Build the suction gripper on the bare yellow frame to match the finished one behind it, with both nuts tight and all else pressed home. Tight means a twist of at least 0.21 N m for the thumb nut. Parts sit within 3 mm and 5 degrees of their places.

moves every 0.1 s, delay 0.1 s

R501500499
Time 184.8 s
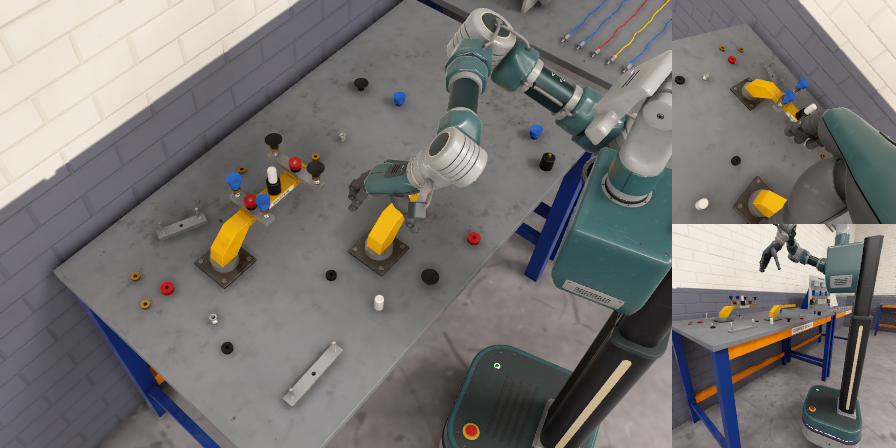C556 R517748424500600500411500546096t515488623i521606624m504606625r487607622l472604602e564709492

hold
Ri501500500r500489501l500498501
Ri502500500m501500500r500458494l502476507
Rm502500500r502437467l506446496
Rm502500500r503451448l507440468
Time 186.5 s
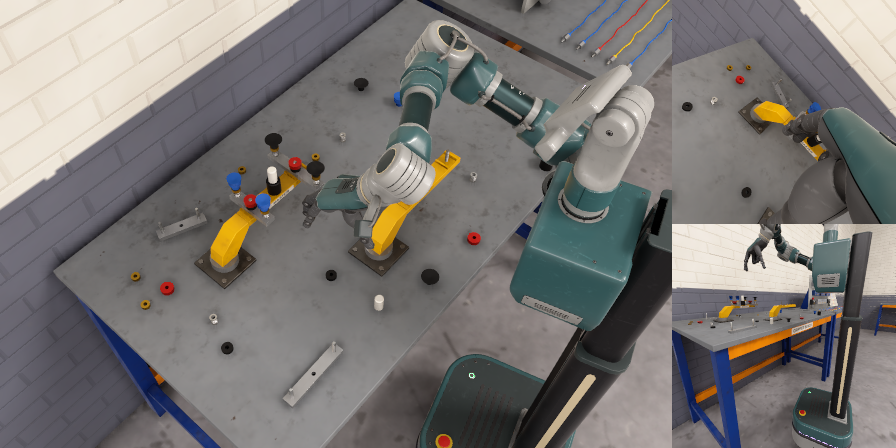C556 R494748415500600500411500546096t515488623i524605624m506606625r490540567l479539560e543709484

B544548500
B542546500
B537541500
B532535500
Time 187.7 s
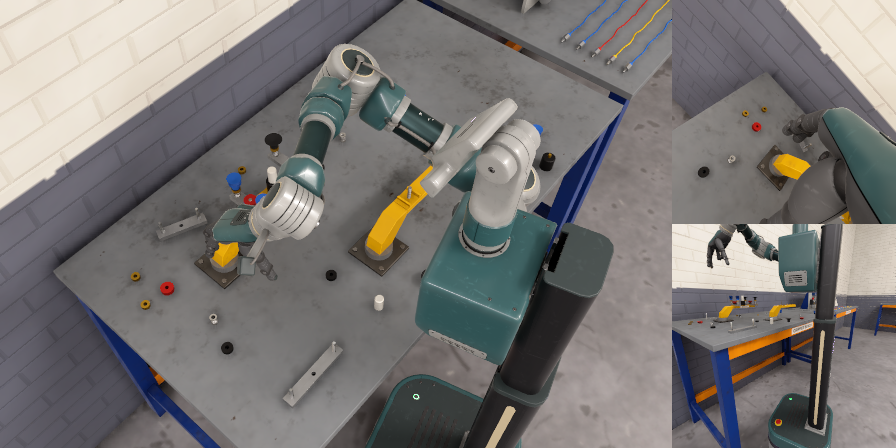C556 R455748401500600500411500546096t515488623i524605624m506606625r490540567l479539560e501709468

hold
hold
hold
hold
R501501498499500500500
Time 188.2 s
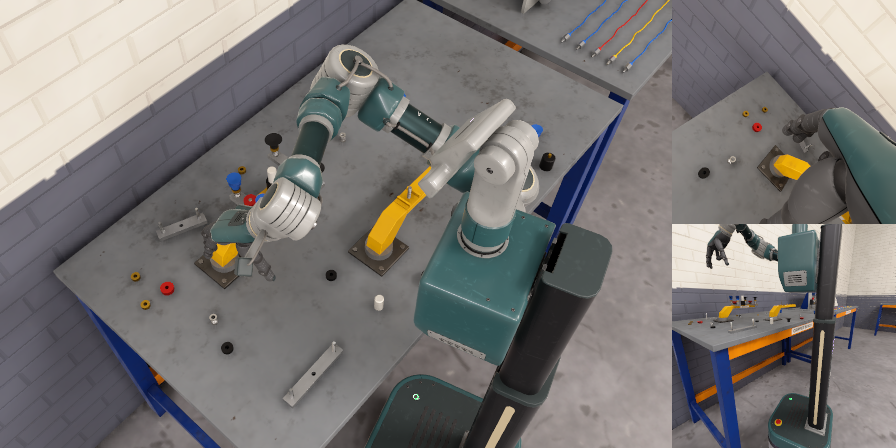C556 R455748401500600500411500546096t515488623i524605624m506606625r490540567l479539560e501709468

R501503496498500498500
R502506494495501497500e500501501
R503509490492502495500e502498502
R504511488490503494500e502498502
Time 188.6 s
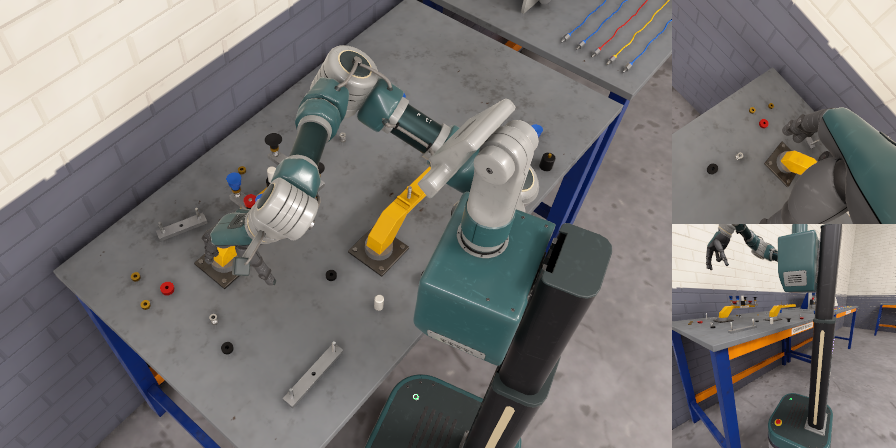C556 R455750398505600493412508547096t515488623i524605624m506606625r490540567l479539560e501709468

R505513485487504492500e501501503
R506514482484505490500e501501504
R507514479481507488500e502500504
R508512476478510487500e502501505
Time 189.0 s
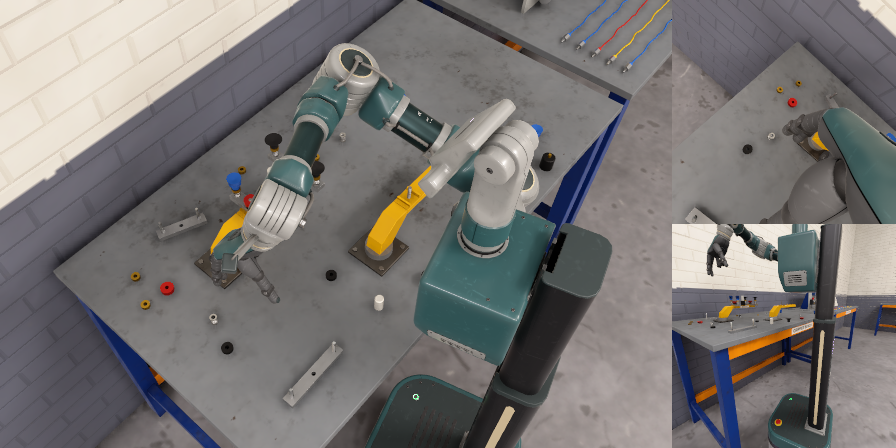C556 R457755392515595474417527549096t515488623i524605624m506606625r490540567l479539560e502709469

R508509474476513486500e502502506
R506505472474516484500e502502506
R503501471471519481500e502501505
R498496471469523480500e503501506
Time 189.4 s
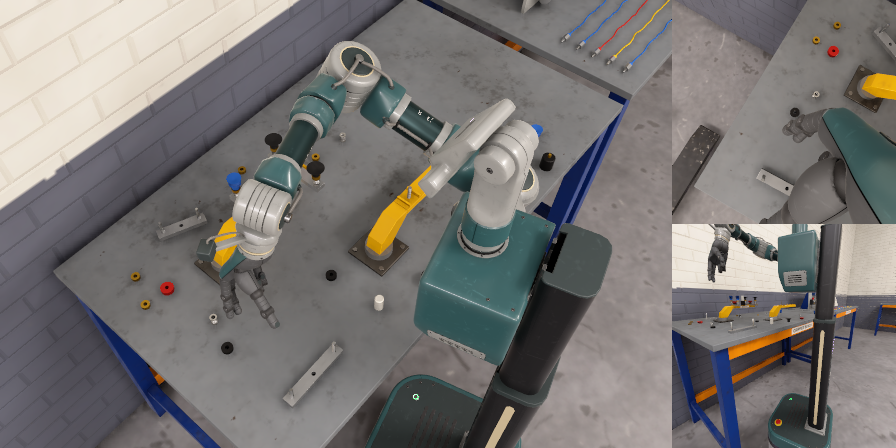C556 R460758379524574438437561548096t515488623i524605624m506606625r490540567l479539560e502709470

R491490473468527478500e503501507
R483484477467530477500e503502507
R473479483466534475500e503502507
R463476491466538474500e503502507
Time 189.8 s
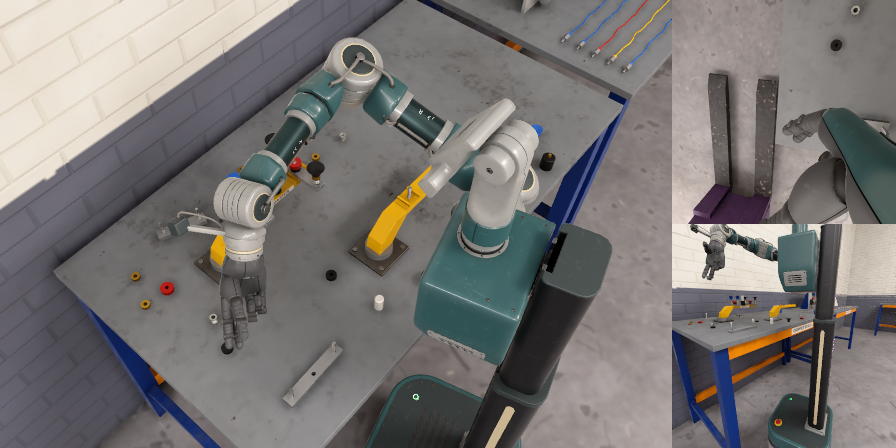C556 R454751367508530405479594527096t515488623i524605624m506606625r490540567l479539560e504709473

R452475502465541473500e503502508
R442477514465543472500e504502508
R435481529464546472500e503503507
R432486545464548472500e504503508
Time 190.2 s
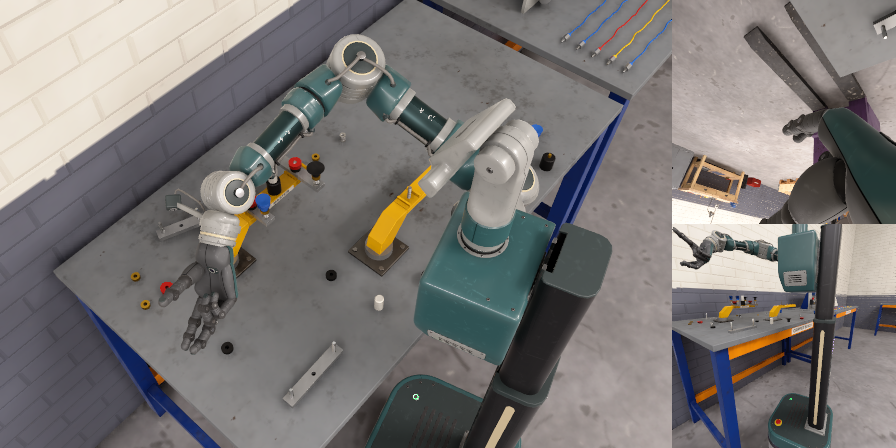C556 R426739373444485418522592468096t515488623i524605624m506606625r490540567l479539560e506709476

R432493560464549473500e504502508
R438501570464550472500
R450507571461549470500
R464510566457546469500
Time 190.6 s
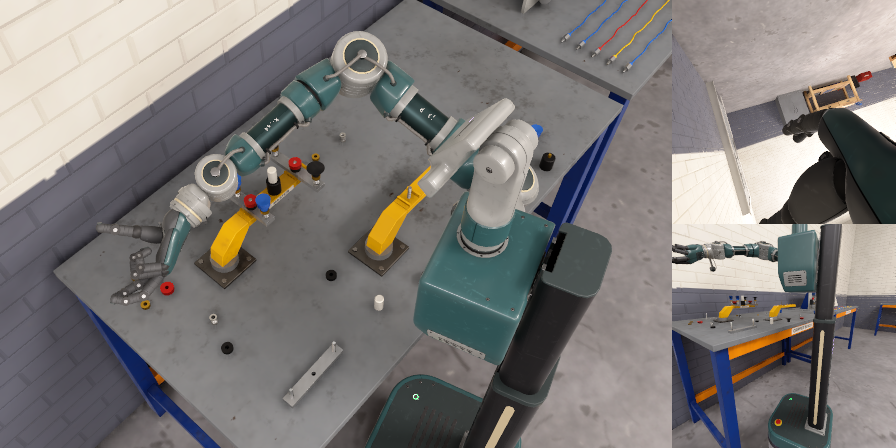C556 R399739403401492485509550414096t515488623i524605624m506606625r490540567l479539560e507709479

R475514561454544470500
R484518557453544472500e501499501
R493522553454543475500e501498500
R500524549456543478500e501498500
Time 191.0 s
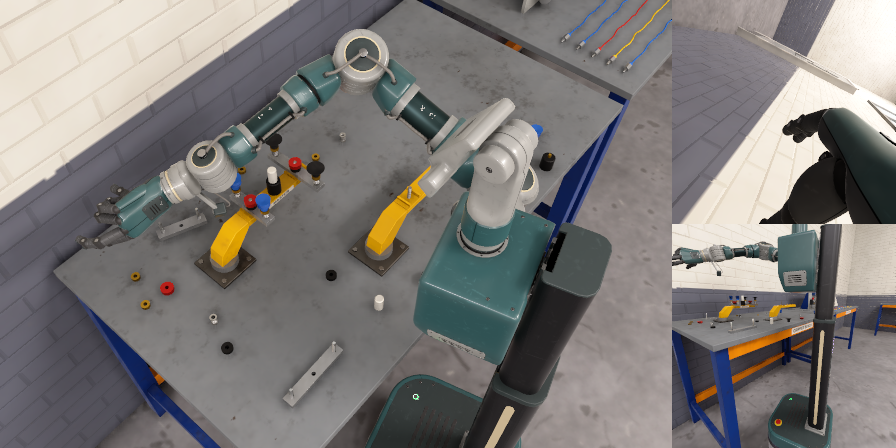C556 R392747428412535533464497407096t515488623i524605624m506606625r490540567l479539560e508709480

R506526545459542480500e500499499
R511526539462541483500e500499499
R515525533465540485500e500499499
R518523528468538487500e500498499
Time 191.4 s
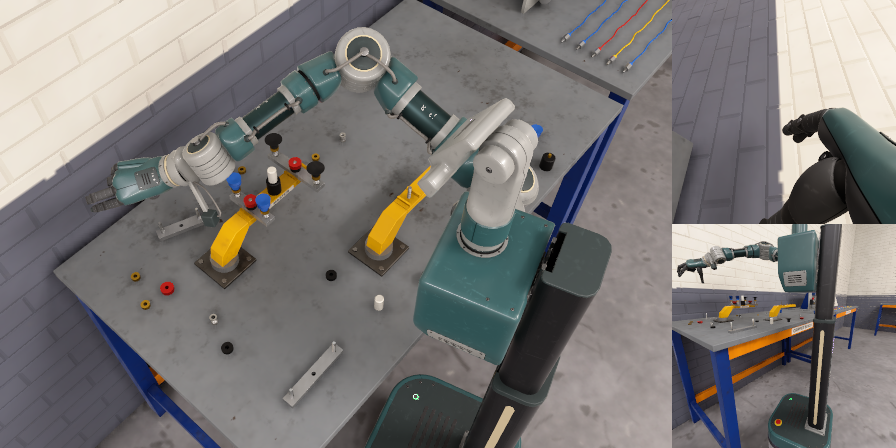C556 R397761449457581539412470464096t515488623i524605624m506606625r490540567l479539560e509708480

R519521523472536488500e500498498
R520519519476533489500e499499498
R520516514480530490500e499500499
R519513511483527492500e499500499
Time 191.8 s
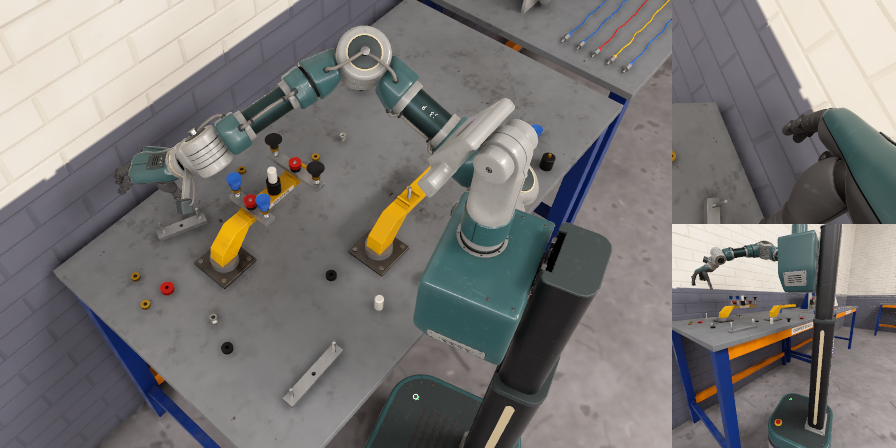C556 R406769456483596521403480515096t515488623i524605624m506606625r490540567l479539560e509707480

R517511509486523493500e499500499
R514509507489520494500e499501499
R512507504492516495500e499501499
R509505501494512496500e498501498
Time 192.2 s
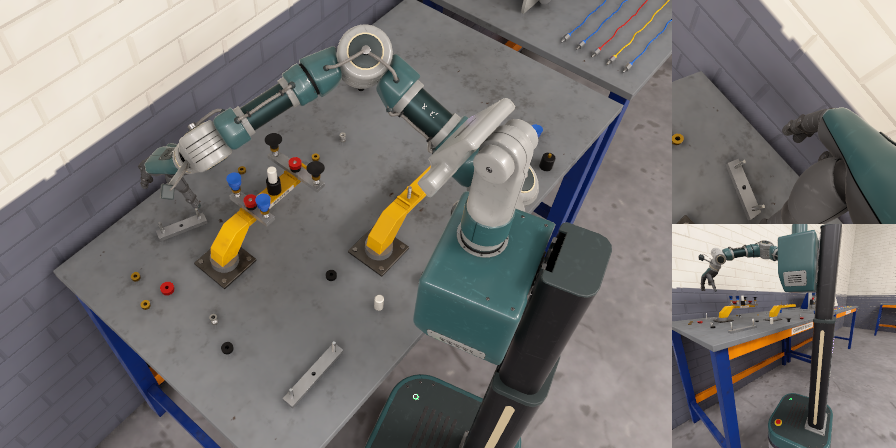C556 R413774460497600505413495548096t515488623i524605624m506606625r490540567l479539560e510706480

R506502500496507497500
R504501500498503499500
R502500499500501500500
hold
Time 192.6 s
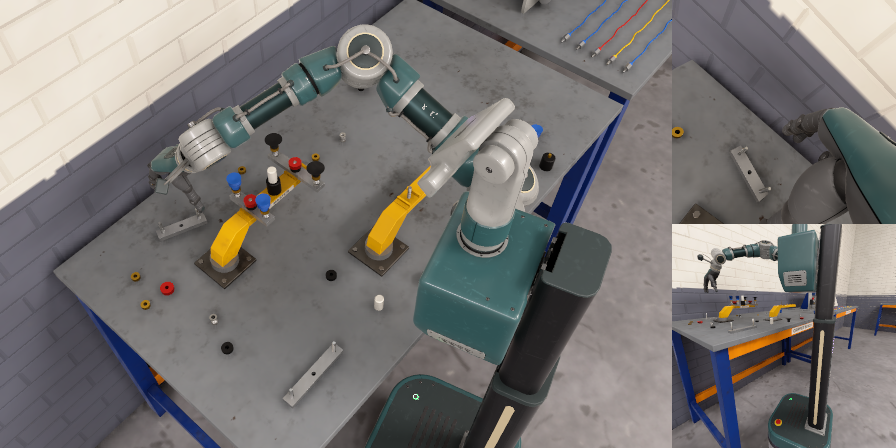C556 R415776460500600500417500556096t515488623i524605624m506606625r490540567l479539560e510706480

hold
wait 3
R501499498
R502499498
hold
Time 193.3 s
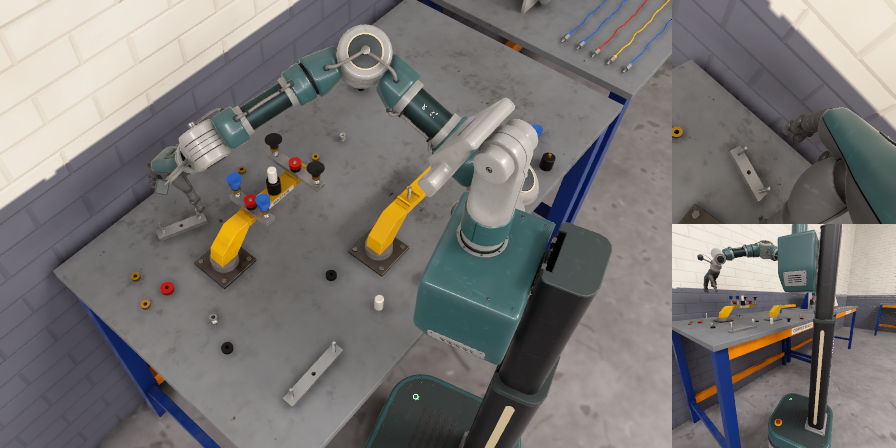C556 R415775460500600500417500556096t515488623i524605624m506606625r490540567l479539560e510706480

hold
hold
R498506501500502500500t500505501i500492501m500495500e496510502
R496514505500505500500t500510501i500486501m500489500e492520504
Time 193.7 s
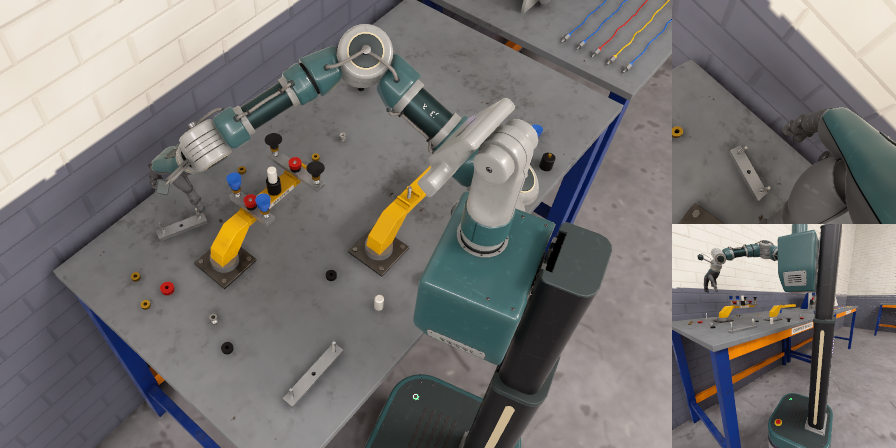C556 R415776460500600500418500557096t515489623i524603625m506605625r490540567l479539560e510707481

R492523510500510500500t500511501i500486500m500488500e487530503
R490530514500515500500t500513500i500489500m500488500e484532498
R488538516500521500500t500512500i500488500m500488500e479532488
R487541517500524500500t500512500i500488500m500488500e477531480
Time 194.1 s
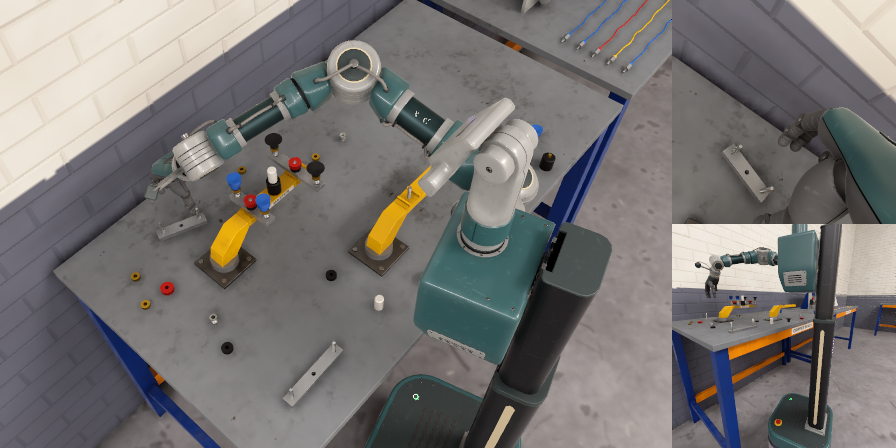C556 R412786466500600500429501570071t515503624i524587625m506591625r490540567l479539560e506716481

R487539516500523500500t500513500i500488500m500488500
R489533515501518500500t500511500i500495500m500489500
R493525512501512500500t500503500i500497500m500495500e488532488
R495517508501507501500t500502500m500496500e494526494
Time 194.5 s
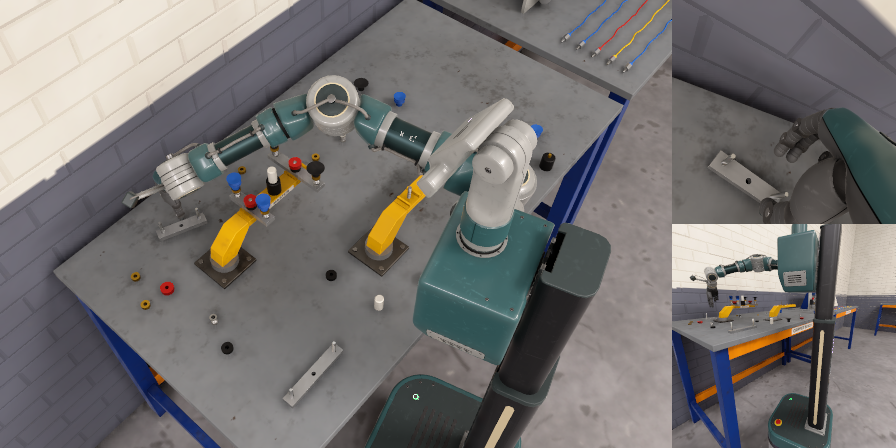C556 R406803473501600499454501589042t515518624i524575625m506575625r490540567l479539560e496732472

R498509504500504501500i500498500e495515495
Rt501512498i499494499m500494498r500500498l500501498
Rt500501500i500499500m500499500r500500499l500501500
Rt499500500i500501500
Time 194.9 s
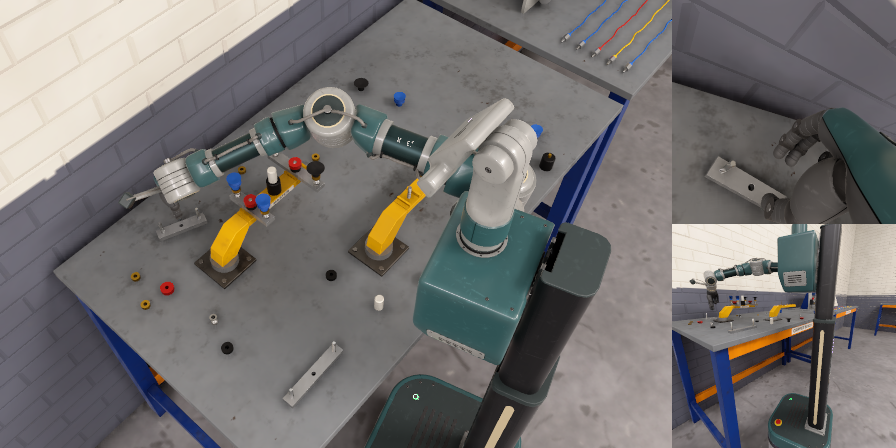C556 R405806475500600499457501590032t516524624i523570625m506571624r490540565l479539559e495735472

R501500499m500502501r500500501l500500501
R501501501t500499500
R502505503501499500500
R502514503
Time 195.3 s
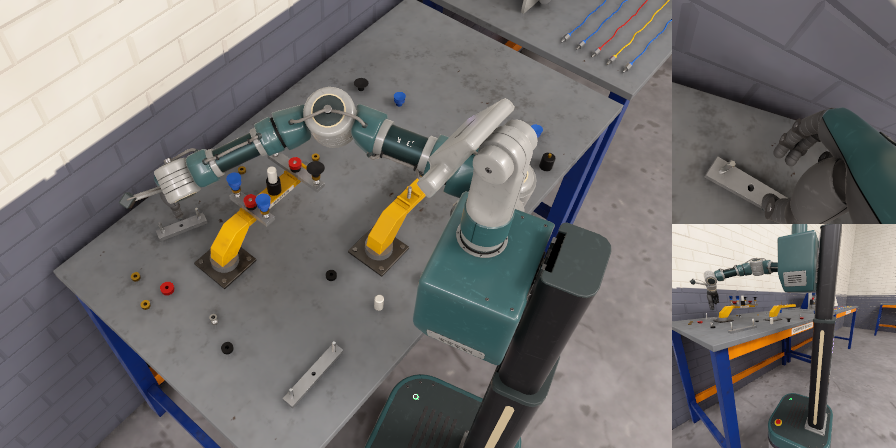C556 R405807476500600500457500590037t515521624i523573625m506573625r490540566l479540560e496736472

R502523501
R501528499
R500528498
R500525498
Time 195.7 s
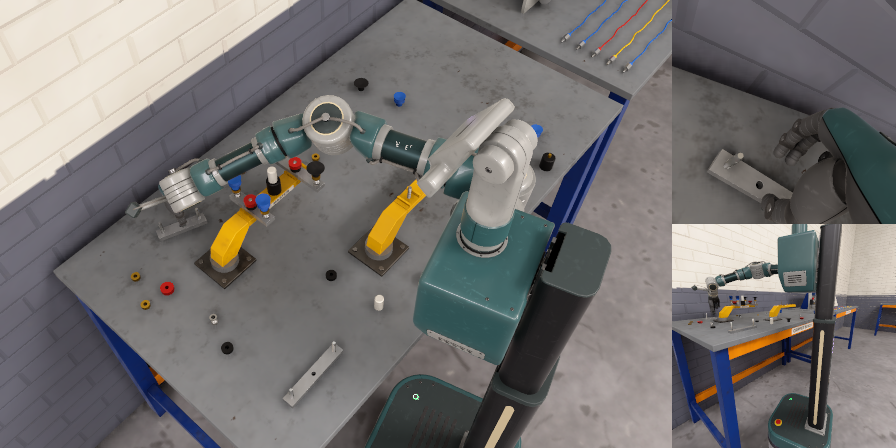C556 R406818476500600500456500590037t515520624i523573625m506573625r490540566l479540560e495743471

R501520499
R501514499
R501509499
hold
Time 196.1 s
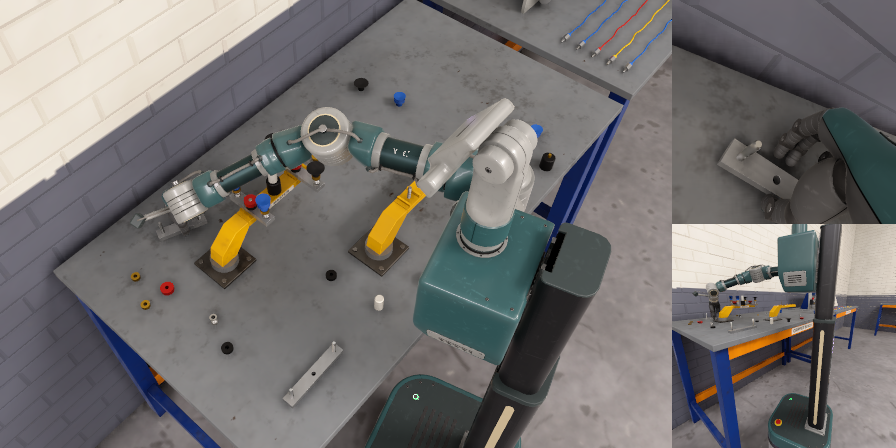C556 R405824476500600500456500590037t515520624i523573625m506573625r490540566l479540560e494747470

Ri500501500m500501500
hold
hold
R502503496t500501501i501501501m501502501
R503501494
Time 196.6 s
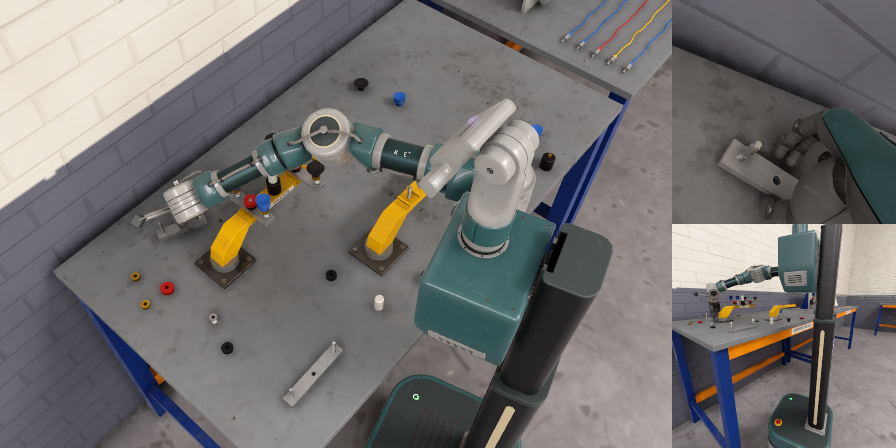C556 R406824476500600500456500590037t515521624i523573625m506573625r490540566l479540560e494747470

R502501494i501501501
Rt500498500
hold
Ri500499499m500499500
Rt500503500i500494499m500496499e499500497
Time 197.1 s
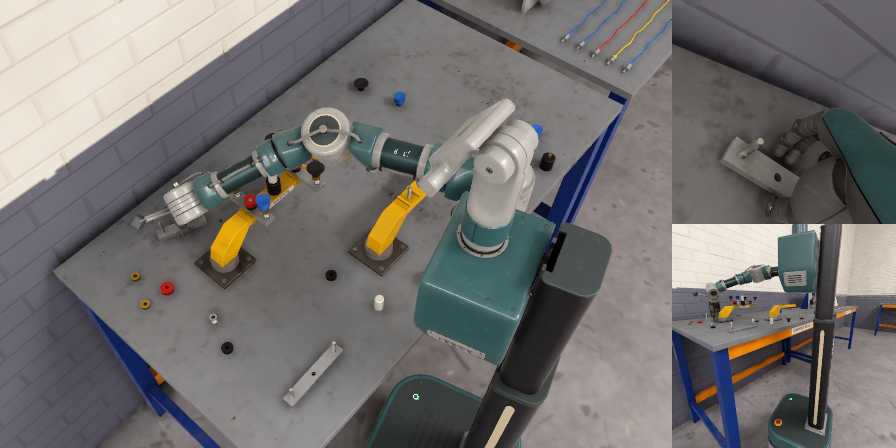C556 R406823475500600501456499590039t515521624i524574626m507575626r490540566l479540560e494747470

Rt500505500i500493500m499494500
hold
Rt501505500i499495500m500495500
Rt501505500i499493500m500494500
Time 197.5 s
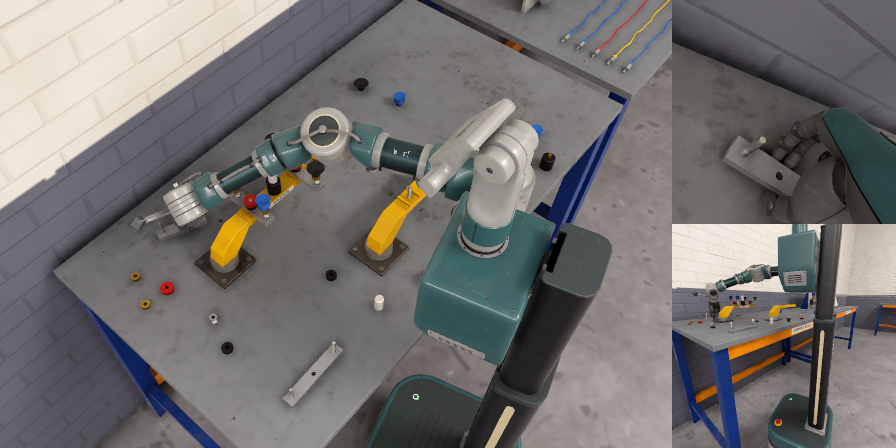C556 R406823475500600500456500590029t514524624i524568626m506569626r490540566l479540560e494746470

Rt501505500i500493500m500494500
Rt501506500i500499500m500495500
Rt501505499i500496499m500498499
Rt501512497i499493498m500496498r500501498l500500498
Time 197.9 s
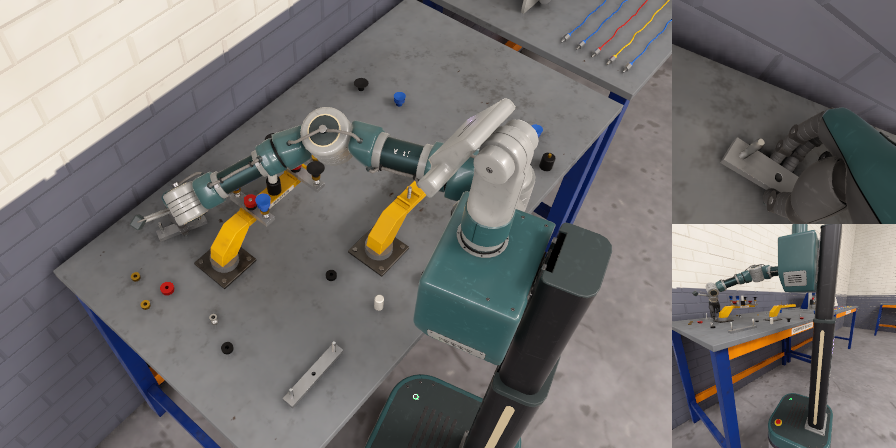C556 R406823475500600500456500590022t515527625i524564626m506564626r490540566l479540559e494746470

R502500498t502518494i498489496m500492496r500500497
R502494498t502520494i498489496m499491496r500500497l501500497
R502484499t502520494i498488496m499490496r500500497
R507471504r500500497l501501498
R514462509r500500497l501500498e512471520
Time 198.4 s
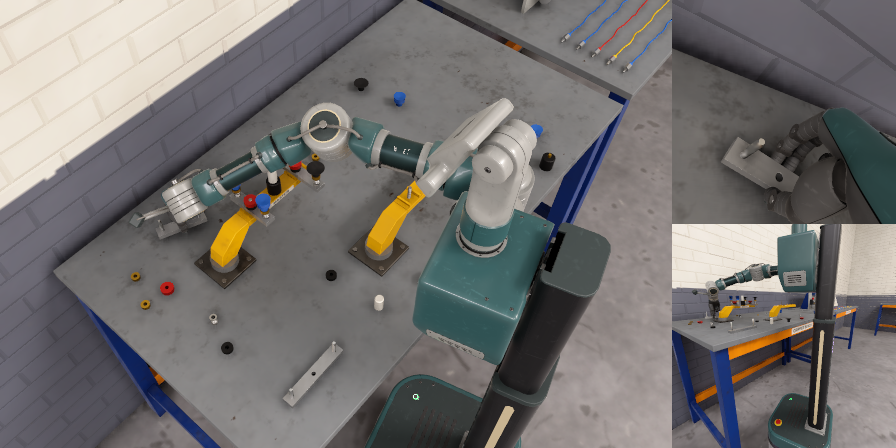C556 R407818475500600500456500590021t515527624i524563626m506563625r490540562l479540556e495742472

R520456513m500491497r500500497l500500498e516465524
R523454516
R525453517499499499500r500501497l500500498
R525453517499497499500
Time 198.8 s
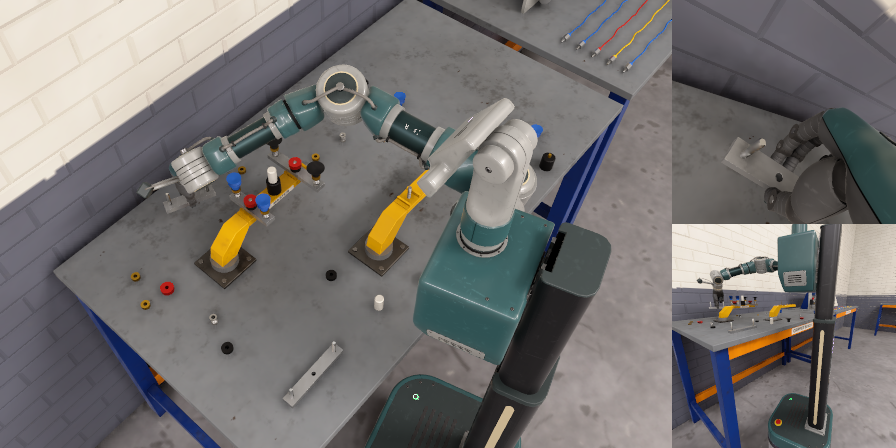C556 R416799482500600500456500590021t515527624i524563626m506563625r490540559l479540554e504727484

R525452517500487500500l500501498e534471530
R525454517500476500500e542474534
R525459517500469500500r499501499l500501499e546482535
R525465517500467500500
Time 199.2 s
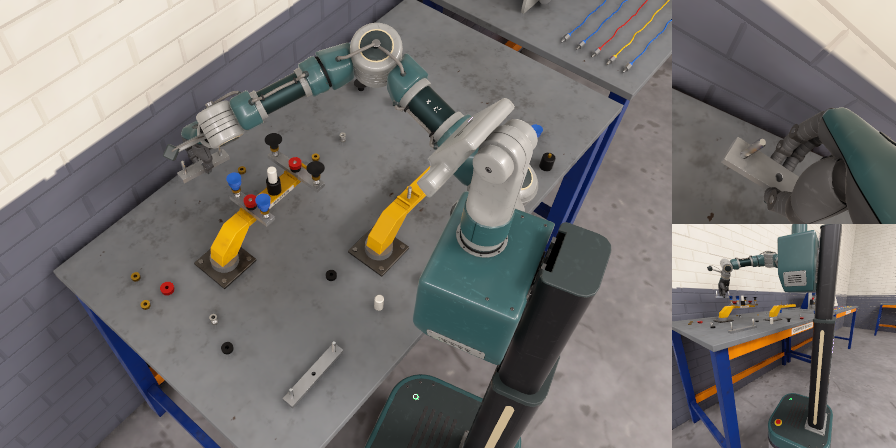C556 R425782489500600500436500577021t515527624i524563626m506563625r490541557l478541552e517718494

R525472517500467500500
R525476517500467500500t501520494i499489497r500502499l500501499
R527482518500466499500
R529486520500466500500e540513520
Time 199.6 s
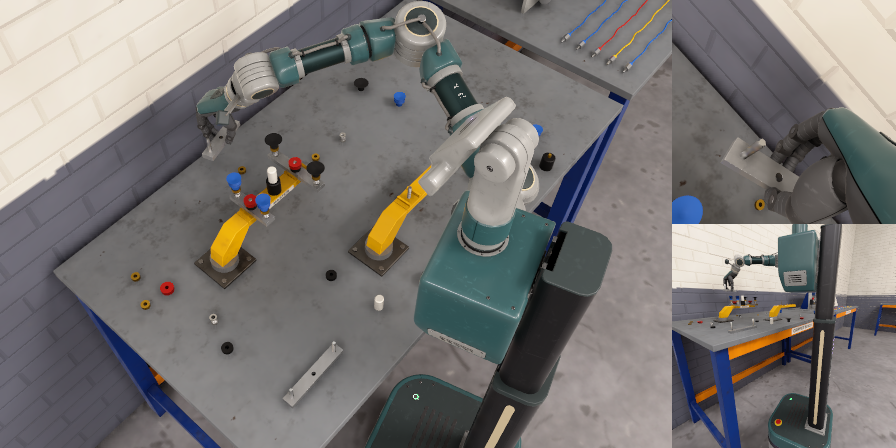C556 R437770498500600500405500532021t514527624i524563626m506563626r490543556l478542551e541718510

R532490522500466500500
R533493523500467500500
R534497524500469500500
R533499523500473500500
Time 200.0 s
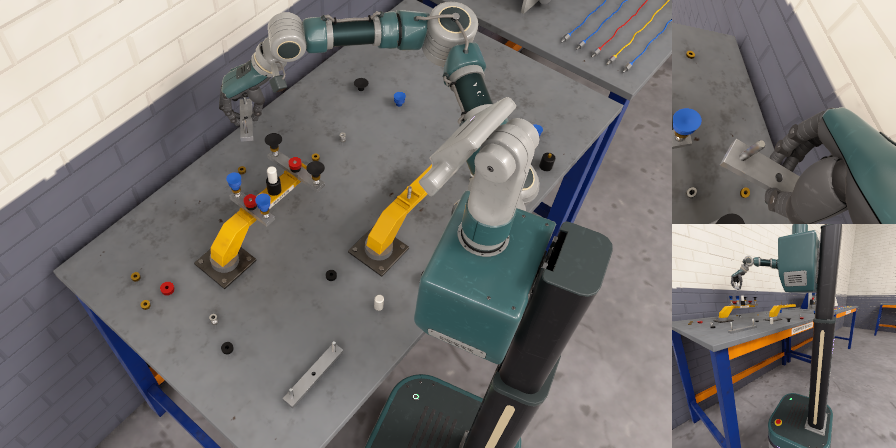C556 R449767507500600500401500490021t514527624i525563626m507564626r490543556l478542551e553723515

R527500518500481499500t503520494
R518500512500488499500
R509499505
hold
